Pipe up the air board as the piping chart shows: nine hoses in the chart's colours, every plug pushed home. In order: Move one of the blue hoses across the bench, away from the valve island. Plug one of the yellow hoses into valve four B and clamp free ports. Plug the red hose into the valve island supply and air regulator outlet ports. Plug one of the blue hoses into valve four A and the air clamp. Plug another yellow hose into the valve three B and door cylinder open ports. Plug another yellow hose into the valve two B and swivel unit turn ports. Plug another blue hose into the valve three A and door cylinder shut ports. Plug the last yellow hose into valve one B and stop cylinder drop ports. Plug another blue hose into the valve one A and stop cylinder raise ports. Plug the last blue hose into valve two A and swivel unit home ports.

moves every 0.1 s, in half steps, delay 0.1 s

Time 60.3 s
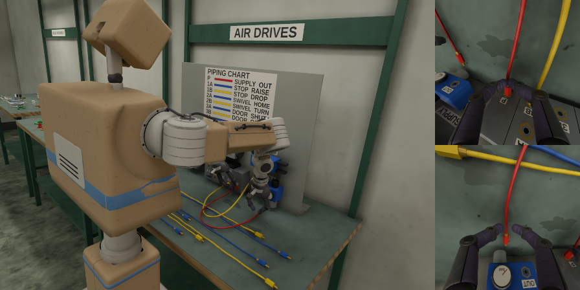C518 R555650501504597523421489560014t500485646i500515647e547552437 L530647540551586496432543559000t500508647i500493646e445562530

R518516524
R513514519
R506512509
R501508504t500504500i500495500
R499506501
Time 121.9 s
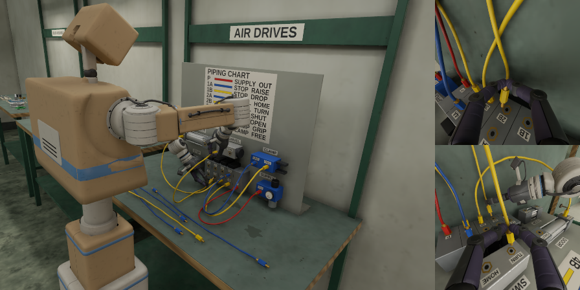C518 R506609552470581551443442558001t500492647i500510648e521541461 L498653561563577488445555563000t500504646i500493647e407567566

R501496501 L496500507
hold
hold
hold
hold
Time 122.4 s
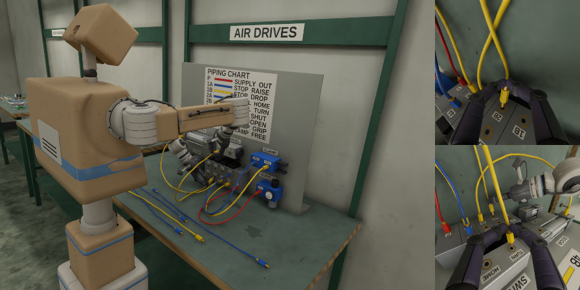C518 R507609553470581551443442558001t500492647i500510648e521541462 L498654562563577488445555563000t500504646i500493647e407567566

hold
hold
hold
hold
hold
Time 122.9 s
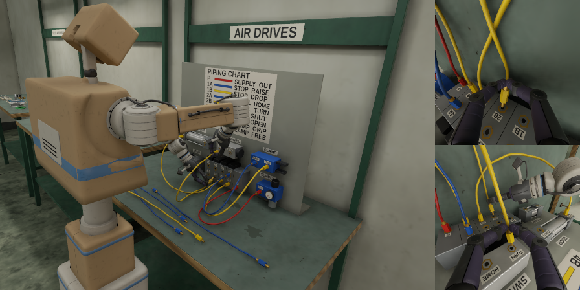C518 R507609553471581551443442558001t500492647i500510648e521541462 L498654562563577488445555563000t500504646i500493647e407567566

hold
hold
hold
hold
hold
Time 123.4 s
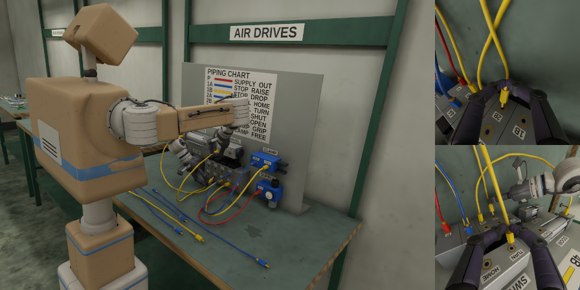C518 R507609553471581551443442558001t500492647i500510648e521541462 L498654562563577488445555563000t500504646i500493647e407567566

R503494500 L501496501
R507494501 L507496504
R510494504 L508498506
R508498506 L507500507
R506498506 L503498506
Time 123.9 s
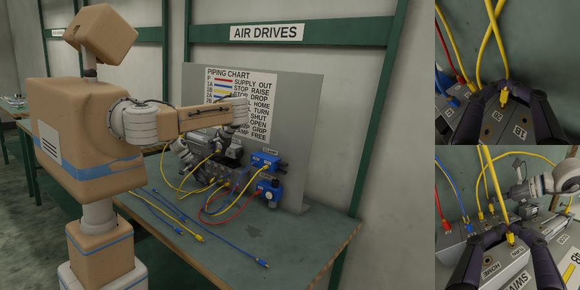C518 R508609554470581551443442558001t500492647i500510648e520541463 L500654563562577488445555563000t500504646i500493647e408568564

R501498504 L501496504
R497494503 L497488500
R497492503 L494480497501500499500t500486493i500522488
R496492504 L493472496t500487493i500521489
R494492506 L494470497t500486493i500522488e498474510
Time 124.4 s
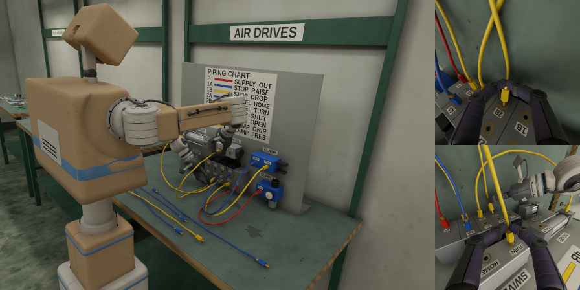C518 R509608555470581551443442558001t500492647i500510648e519541464 L500652563563577488445555563000t500504646i500493647e409567564

R494492506 L497468500t500483491i500526485
R496492507 L500470503t500481489i500529482
R503494509 L506478509t500478487i500533479
R508494511 L510486513t500476485i500536476
R513496513 L513492516t500474483i500539472
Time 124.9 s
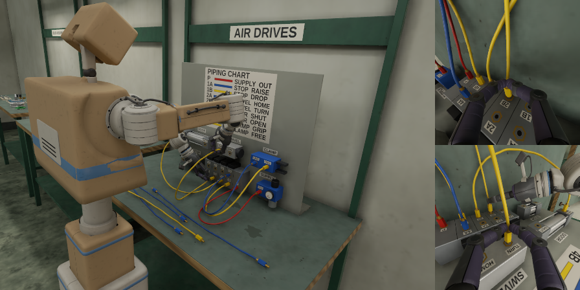C518 R509607557470581551443442558001t500492647i500510648e517540466 L500647563562577488445555563000t500504646i500493647e408562567

R511498514 L514496517
R515498516 L518496521
R517498517 L519494526
R518498516
L514492523
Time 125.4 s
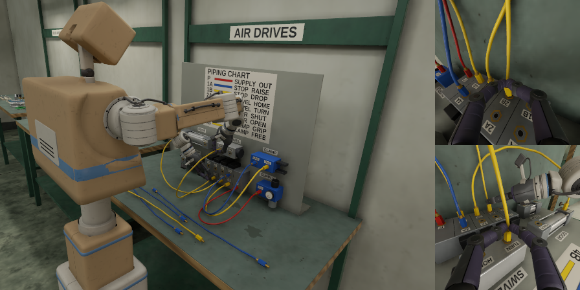C518 R510607559469581551443442558001t500492647i500510648e513540471 L502647565562578486445555563000t500504646i500493647e411564563

hold
hold
hold
R510496507t500530481i500459472 L510494513i500538473
R508496506t500522486i500468480 L510494510t500482489i500529482
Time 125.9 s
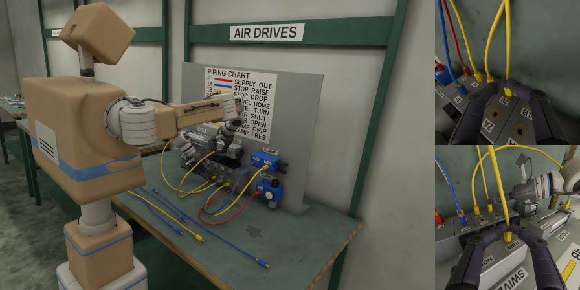C518 R510607559469581550443442558001t500492647i500510648e512541472 L502647565562578486445555563000t500504646i500493647e411564563

R507496501t500506495i500488493 L507494507t500498497i500509494
R506496497t500494498i500503498 L504496501t500510500i500494499
R504498496t500493499i500506499 L503496500t500511501i500491500
R500496492t500492500i500508500 L501494499t500512502i500490501
R499488484t500496501i500508502 L489490491t500507501
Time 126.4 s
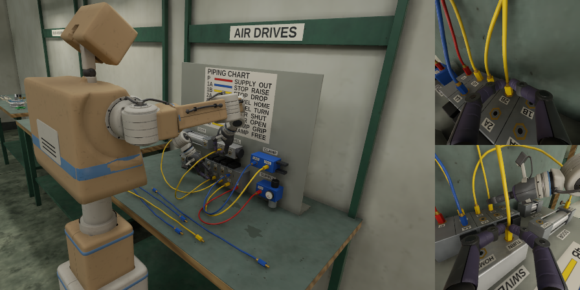C518 R511608559470581551443442558008t500486646i500511645e514540470 L503647566563577488445555563009t500513646i500488646e411564564

R502474476500502500500 L477478494t500501500i500498500
R505466459497506500500t500501500i500502501 L466462497500498500500i500501500
R511462442494510500500i500499500 L458454499500498503500t500498500
R516468422491516503500i500498500 L452452497497494506500
R521478410489522503500e538478427 L451456490496488510500
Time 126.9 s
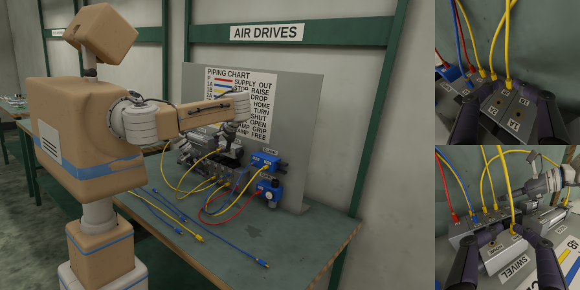C518 R513602552473582551445443561016t500485646i500517647e521537460 L497641565562577489444554563015t500516646i500485647e404557572

R524486398484528504500 L449462480496482513500e480458520
R524494393483532505500 L452472471494478514500e490464510
R522500394483532505500 L451480467493476515500e501472501
R524500393484532504500 L451484464493474518500
R522500397483530503500 L451486461493476518500
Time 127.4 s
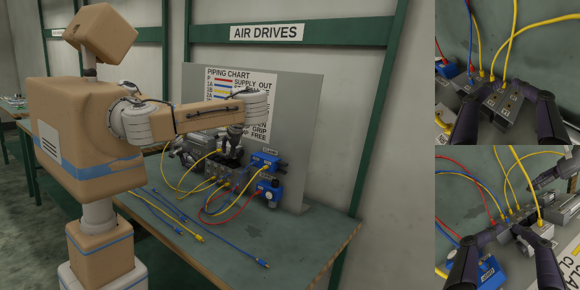C518 R521599524484587547467451581014t500485646i500515647e530533439 L483633559555584496428550548014t500515646i500485647e399547577

R521502396482532504500 L452486460493476518500
R521506396482532504500 L451486461493474518500
R524510396483534505500 L451484461496474518500
R522518397483532505500 L450486460496474518500
R520526400482532504500 L451488461493474518500e521478482
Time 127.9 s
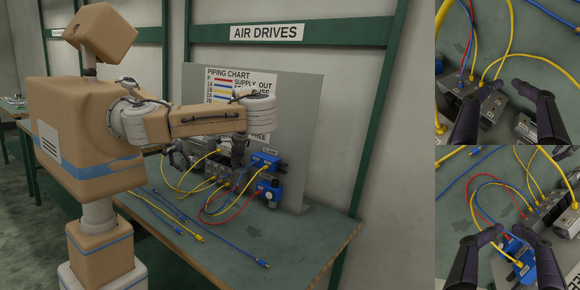C518 R527601500492592539491461591014t500485646i500515647e533533419 L473630550543590501414541530014t500515646i500485647e401542576

R520534403482532504500 L451490461493474518500e523482480
R518542410482532504500 L450492463493474518500e523488480
R519552414482532504500 L451494461493474518500
R518562418483532503500 L451502461493474518500
R515568421483534503500 L454510464496474518500
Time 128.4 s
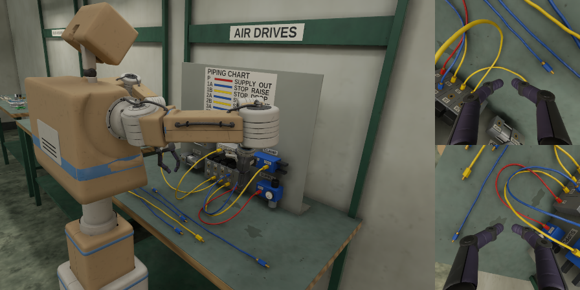C518 R534613473498597525522476595014t500485646i500515647e532538405 L459628540527596504404527504014t500515646i500485647e405538572

R515570421483534503500 L455518466496474518500
R516570422483532503500 L461528468493474518500
R516568425483532503500 L465536473493474518500
R516570425483532503500e496520487 L471546478494474517500
R515568429486532503500e496516487 L476550484493476515500
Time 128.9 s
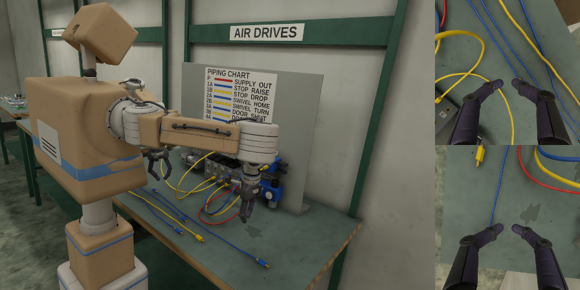C518 R539632453500599510549491587014t500485646i500515647e530545397 L449635532511599503403511481014t500515646i500485647e411543567

R512562441487528501500 L482548487494480514500
R509558452489524500500 L486544491497482511500
R506542469492516500500 L492532494499488507500
R502528482 L492522497499494504500
R499510493499504499500 L494510500499498501500
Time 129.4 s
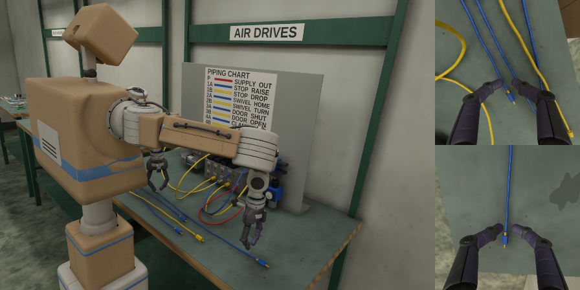C518 R542647440500600500566500575014t500485646i500515647e529549396 L446647529500600501406500465014t500515646i500485647e414552564

hold
R496496499500500500500
hold
hold
hold
hold
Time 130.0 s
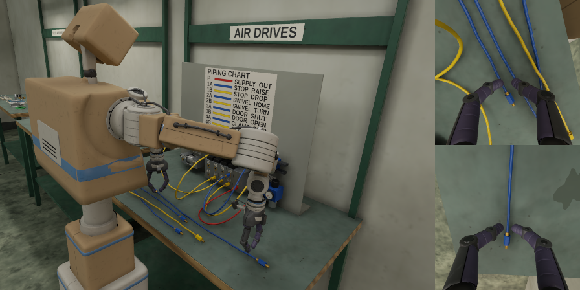C518 R542648439500600500566500575014t500485646i500515647e529550396 L446648529500600500406500465014t500515646i500485647e414553564

R497496503
R496496504
hold
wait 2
R504502493500502500500 L494504514500498500500e496498504
R510508487 L493512527e487502513
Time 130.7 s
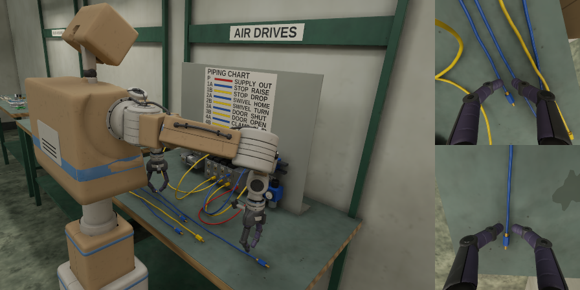C518 R542648440500600500566500575014t500485646i500515647e530550396 L446648529500600500406500465014t500515646i500485647e414553564

R513514485 L491516534499498499500e481506518
R514516483500502500500 L491518534499498499500e481510518
R511514489 L493516527e489508511
R506514492 L494516517
R501512496 L497512508
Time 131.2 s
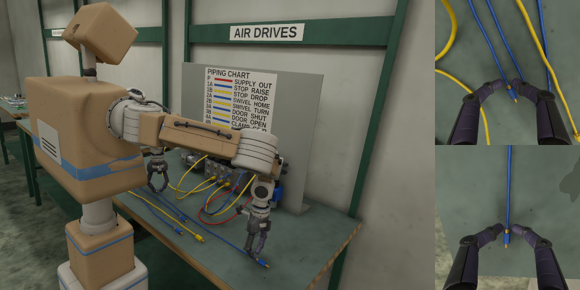C518 R546652437499600500568501574014t500485646i500515647e529551396 L444652537500600500407500463014t500515646i500485647e410555567

R499508499t500505500i500494500 L497510503t500495500i500505500
R496504499 L497506500
R497502500 L497504500t500494500i500505500
R497500500t500505500i500494499 Lt500494500i500505500
Rt500505500i500494500 Lt500494500i500506500
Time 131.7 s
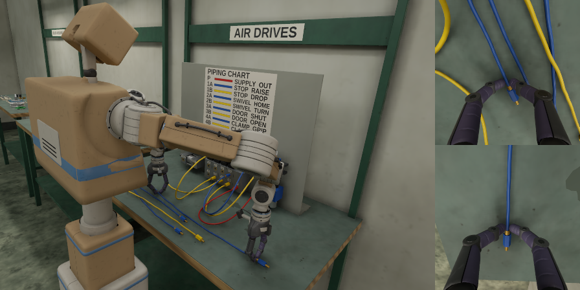C518 R546655436499600500568500574005t500489646i500511647e529552396 L444655538500600500407500463006t500511646i500489647e409556567

Rt500505500 Lt500494499
Rt500501499i500498499 L497502500t500493499i500507499
Rt500513494i500482491 Lt500492497i500510496
Rt500523488i500468481 Lt500481491i500525487
Rt500530482i500459471 Lt500472483i500538475
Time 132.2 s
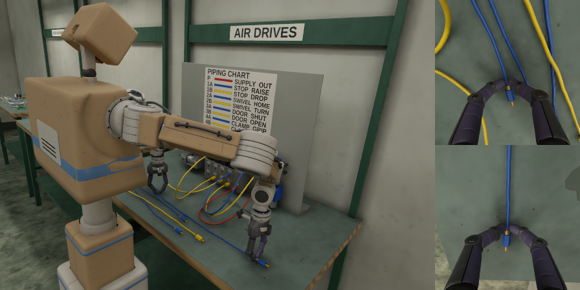C518 R546655436500600500568500574002t500490647i500509647e529552396 L444655538500600500407500463003t500509648i500489648e409556567

R496498499 L497500500t500469480i500542470
R496490499 L497494500i500542471
R496482499 L497484500t500470481
R497468500i500460472 L497470500
R497460500 L497462500
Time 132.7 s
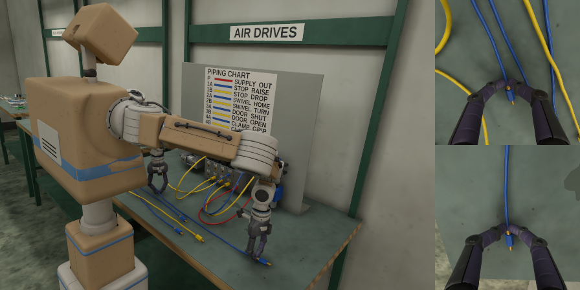C518 R546654436499600500567500574000t500492646i500509647e529551396 L444654538500600500407500463001t500508647i500490648e409556568

R496470501 L494472500
R497486500 L496486501
hold
hold
hold
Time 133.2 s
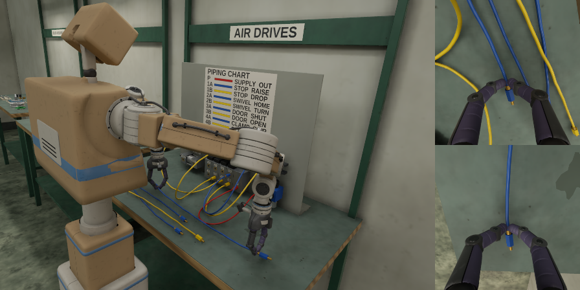C518 R546649436499600500568500574000t500492646i500509647e529550394 L444649538500600500407500463001t500508647i500490648e409552569

R494494497499496499500 L493496496500498503500
R489490494499492499500 L492492491497496506500
R485484490501484499500 L487488484493492513500
R480478486500478500500 L483484477491490520500
R478472486500472500500 L479480473490488524500
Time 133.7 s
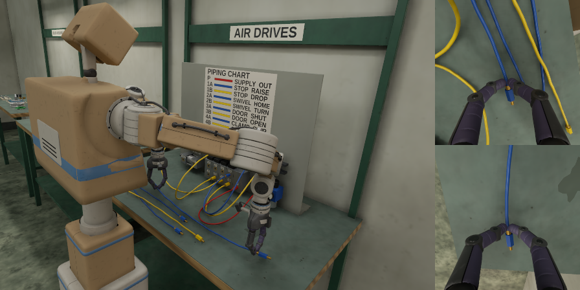C518 R545647435500600500563500578000t500492646i500509647e528549392 L443647536496600497408495461001t500508647i500490648e410552568

R477466494503468500500 L478476474488488525500e523484478
R477456514504466499500 L480470483490494521500e520468480
R481446538507466499500 L487464496491500514500e511464489
R484436561509468497500 L494456514494508503500e497464506
R485430576511468497500 L500448531497518494500
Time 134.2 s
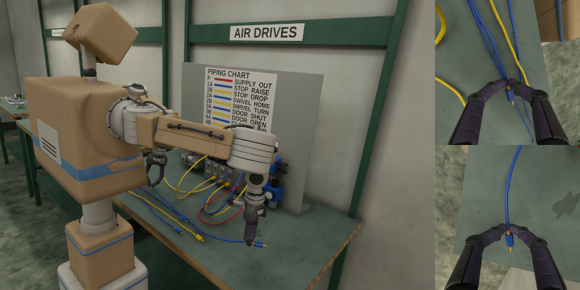C518 R540638437501600503539497592000t500492646i500509647e526547388 L439641531478597488414475456001t500508647i500490647e414547564

R485426585514468497500 L505440542500524486500
R486426586514468497500 L508440545503528483500
R486426586513468496500e515464550 L509438547503530483500
R483428589513468496500e514450554 L509436550502530482500
R478432592514470497500e511450551 L511436551502530482500
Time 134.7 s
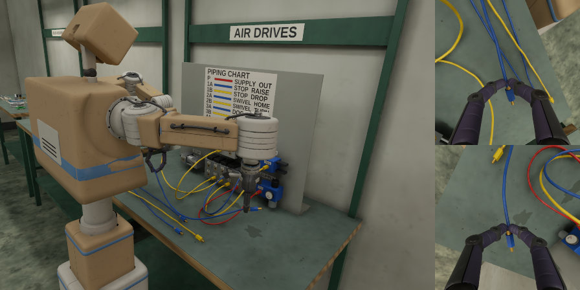C518 R537620458501599515511485598000t500492646i500508647e530540397 L441627541486599492404485475001t500508647i500490647e407535570

R471438593514472497500e508458557 L512440550502528482500
R465448593513472496500 L518450544502528482500
R461456594513472496500 L522458537502528482500
R456462598513472499500 L532468530504530482500
R455468603513472499500 L539478526503530480500
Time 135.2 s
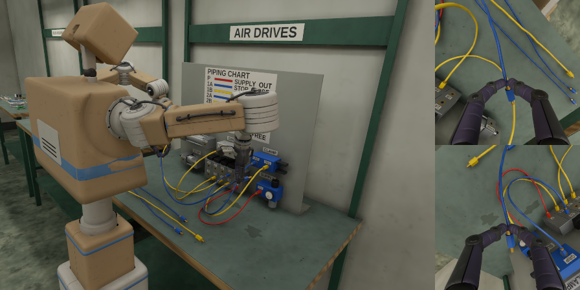C518 R530606482499597526485474595000t500492646i500508647e532530412 L446613554501600495400501500001t500508647i500490647e397524575

R456480601513474496500 L542486523503528480500
R455490603513474496500e493492582 L544488522503528480500
R455506600514474497500e491502579 L544488519503528480500
R456524596514472497500 L544488519503530480500
R459540593513472496500 L545488520503530480500
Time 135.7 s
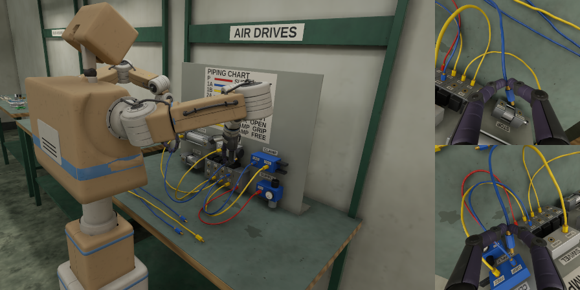C518 R519602509494594535462465586000t500492646i500507647e531527432 L458610560517598495405517527001t500508647i500490647e396523575

R461550591513474496500 L546488519503528480500
R465558584513476496500 L544490519503528480500
R467566577513476496500 L544490519502528479500
R471576568511480497500 L546490519500528480500
R475584561509486497500e472558560 L545492518502528482500
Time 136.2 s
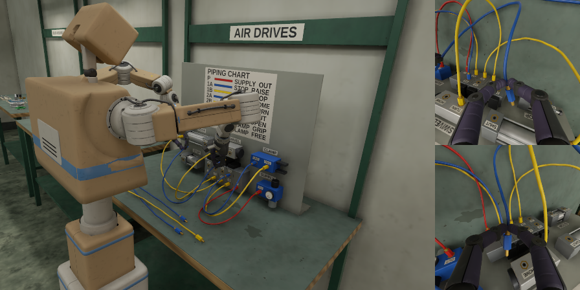C518 R509616533487590542443459571000t500492646i500507647e526537451 L471607565531595491419531550001t500508647i500491647e395525576

R481586549e468560556 L539498512503526483500
R485580539504498499500e468556548 L532504507502522484500
R491554525 L521506502500514489500
R494538514 L510512499501508493500
R499518504 L503506497
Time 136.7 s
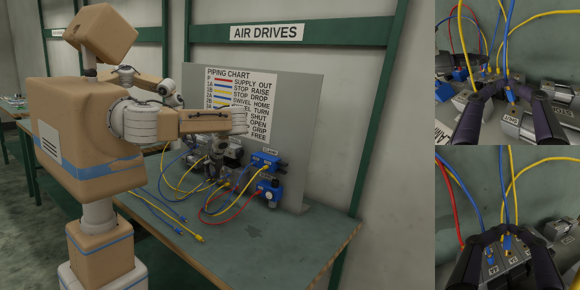C518 R505635545484589544437457565000t500492646i500507647e519550464 L480607568540590485435540565000t500508647i500491647e398529576

R500504500
hold
hold
hold
hold
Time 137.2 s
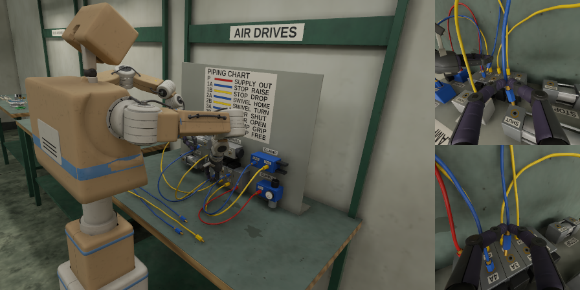C518 R504638546485588545438457565000t500492646i500507647e518552465 L481609568542589485438541567000t500508647i500491647e398530576

R500498494
L499498496
hold
hold
hold
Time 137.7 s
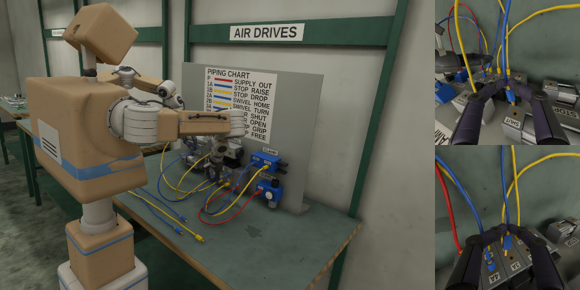C518 R505638546485588545438457565000t500492646i500507647e519552464 L481609568542589485438541567000t500508647i500491647e398530576

hold
hold
hold
hold
hold
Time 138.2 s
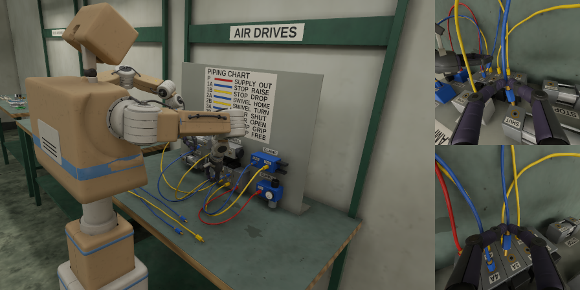C518 R505638546485588545438457565000t500492646i500507647e519552464 L481609568542589485438541567000t500508647i500491647e398530576

R501500510 L503496506
R504504524 L510496513
R508506534 L514496517
R508504534 L513498519
R505502526 L510496513
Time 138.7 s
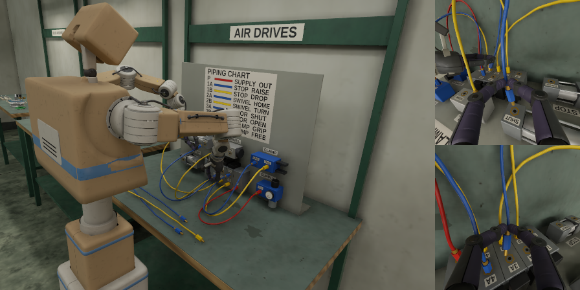C518 R505639549485588544438457565000t500492646i500507647e515554468 L483609570542590484438541567000t500508647i500491647e400530575

R501500516 L506496506
L501496501
hold
hold
hold
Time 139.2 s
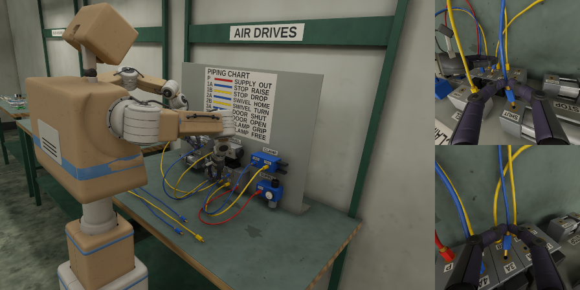C518 R507640555485588544438457565000t500492646i500507647e511555472 L485609573542589484438541567000t500508647i500491647e401531574

hold
hold
hold
hold
R501498501 L501498501
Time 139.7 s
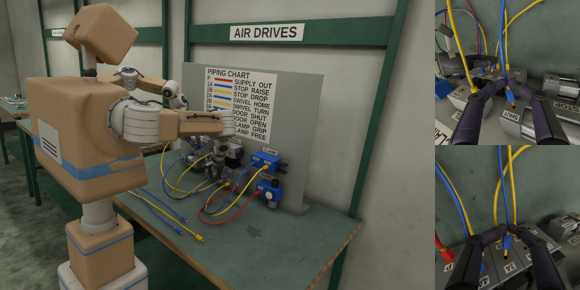C518 R507640555485588544438457565000t500492646i500507647e511555472 L485609573542589484438541567000t500508647i500491647e401531574

R506498506 L504500507
R507498507 L507500507
R507498507 L508498506
R506498506 L506498503
R506496503 L503498503
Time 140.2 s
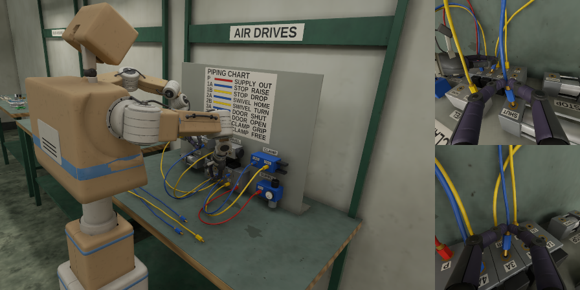C518 R508641557485588544438457565000t500492646i500507647e509556474 L487609575542589484438541567000t500508647i500491647e404532572

R504490493 L497496503
R504484487 L494492506
R506478483 L493490507
R509474483 L493488507
R512472483 L491488508
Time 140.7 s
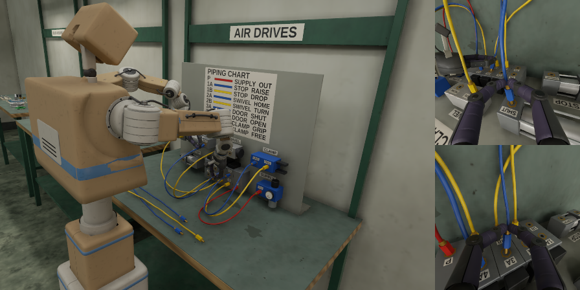C518 R509639556485588544438457565000t500492646i500507647e510554473 L487609576542590484438541567000t500508647i500491647e404532572

R514474489 L493488510
R514482497 L498492513
R513490507 L505494514
R515494513 L511496514
R515496513 L513496516
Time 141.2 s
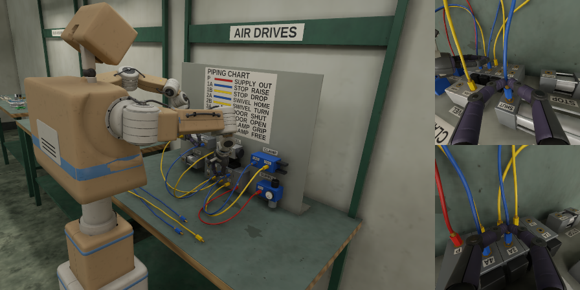C518 R512635554485588544438457565000t500492646i500507647e512552472 L486607578542590484438541567000t500508647i500491647e403531572

R518494516 L515496519
R521494519 L518496521
R522494517 L515498521
hold
hold
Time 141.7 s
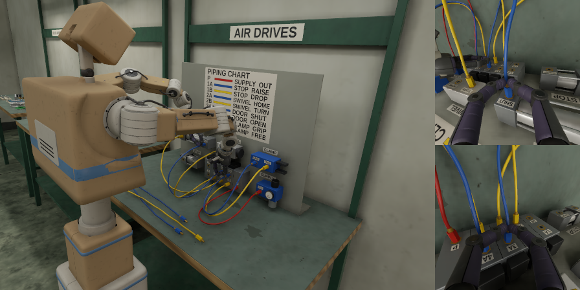C518 R513635556484589543438457565000t500492646i500507647e507553476 L488608579541590483438541567000t500508647i500491647e408533568

hold
R514496511
Rt500528483i500462473 Li500540472
R513496507t500520488i500471482 L510496513t500478487i500531481
R511496506t500505496i500491494 L508496509t500494495i500512493
R508496503t500494499i500506499 L506496506t500506499i500497499
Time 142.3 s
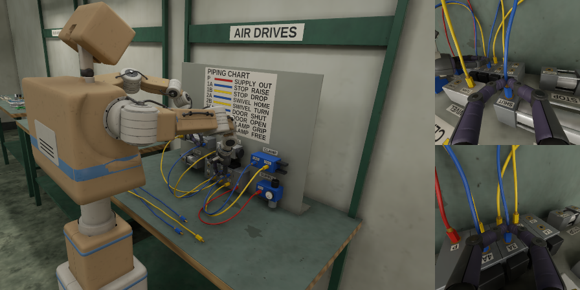C518 R513635556484589543437457565000t500492646i500507647e507553476 L488608580541590483438541567001t500508647i500491647e408533568

R507496499t500493500i500508500 L504496501t500507499i500494499
R506498494t500493500i500509501 L500496497t500508500i500493500
R497496489t500496501i500509502 L493494487t500506500i500493501
R496484484t500499500 L485484490t500502500i500497501
R495472480t500501500i500506502 L477474494500498500500t500499500i500500501
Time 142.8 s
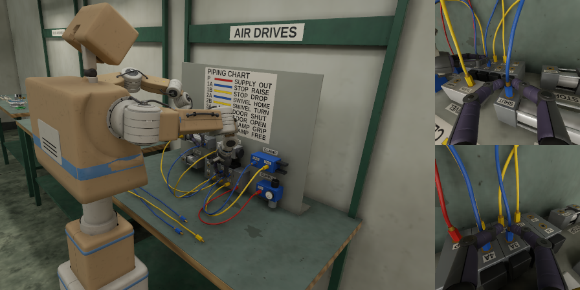C518 R514635556485588544438457565013t500484646i500513645e511552473 L489608580542590484438541567015t500517646i500485646e406532570

R499452470t500501500i500500501 L465464495499494501500i500501500
R503436460i500498500 L452460494496488504500
R506424452497504503500i500497499e533444459 L435466491496480507500
R505424448494510503500e526444461 L425480484493474510500i500501500
R498434438490516504500i500498500 L415492479493470513500e442484526
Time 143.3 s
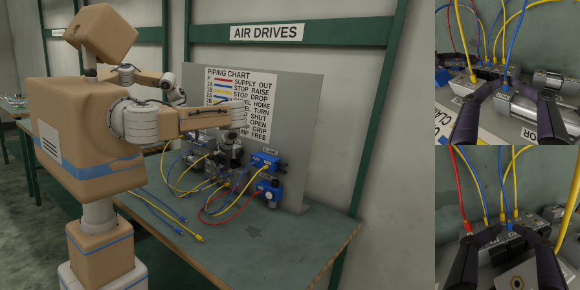C518 R515623548486588545439457566015t500485646i500516647e519543464 L479600579541590487431540560014t500516646i500485647e395526576

R489450432489522506500 L410506476491466514500e449490522
R481472423486528508500 L414512475491466514500
R474488416484530510500 L415518476490464515500
R470494415483532508500 L415518476490464515500
R469498411483532508500 L413520476490464515500
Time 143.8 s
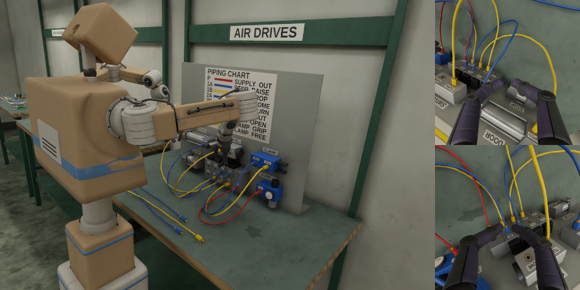C518 R512612531490592539456461581013t500485646i500515647e526535451 L458602573535593492413535535014t500516646i500485647e380524583

R466498410483532508500 L414522475491466514500
R467498412483532508500 L418524476491466514500
R467500412483532508500 L420530478491464514500e470510507
R469500411483534508500 L421536479491464514500e470512507
R470504412483534508500 L427544479491464514500
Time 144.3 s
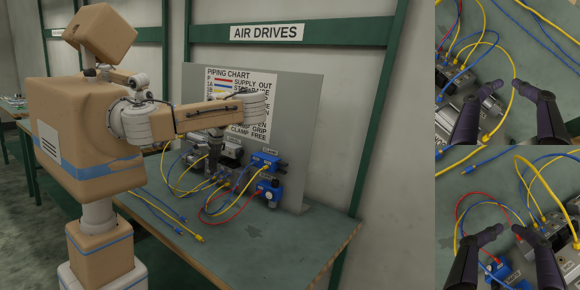C518 R505612508494596529483470594013t500485646i500514647e530534440 L436608568526596494403526502014t500516646i500485647e368527586

R468510413481534510500e506492475 L427550479491464514500
R470522418481532510500e502488482 L431552481491466514500
R471532422483532508500e502498487 L432552482491466514500
R473542426483532508500e504514490 L432554482491464514500
R475550432483532508500 L432552482493464513500
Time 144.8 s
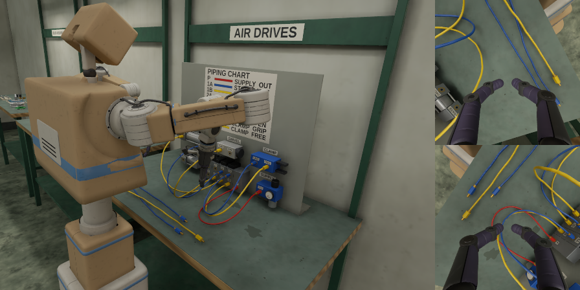C518 R498616489494598518511482598013t500485646i500514647e531532434 L419620563517598494405515473014t500516646i500485647e361534588

R480560439483532508500 L432552482493466513500
R479566445483532508500 L432552482491466514500
R482572450484532507500 L434554481491466514500
R484576457487532507500 L435556479493466513500
R486572463487528507500 L445552484494470511500
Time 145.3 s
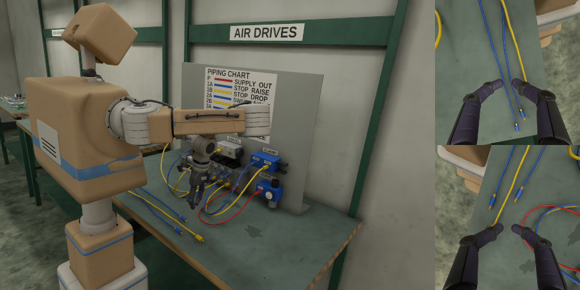C518 R492633472490599505542499591013t500485646i500514647e533543433 L400636559507599490419500442014t500516646i500485647e354543589

R489560472490522504500 L458546485496474510500
R492544480493514504500 L472536491496482507500
R494528489496508501500 L485522493499490504500e500512500
R497512494 L493510496e504502501
R497504497500502500500 L499502496500498500500e506500500
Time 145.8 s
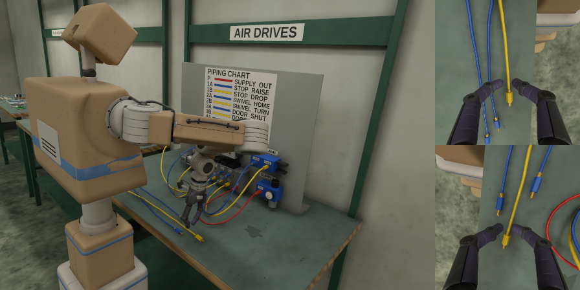C518 R490647465486599499557509582013t500485646i500514647e532554432 L391647556502599487432491427014t500516646i500485647e350550588

Le503498500
hold
hold
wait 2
R500496500 L500496500
hold
